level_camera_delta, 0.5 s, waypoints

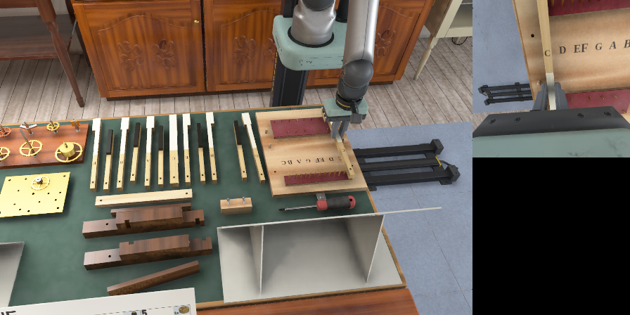R 317 835 804, 0 100 1, -99 0 -11, 12. Base. Camera 891, 2 76 65, 100 -2 0

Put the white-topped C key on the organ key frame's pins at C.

R500508500500500500488
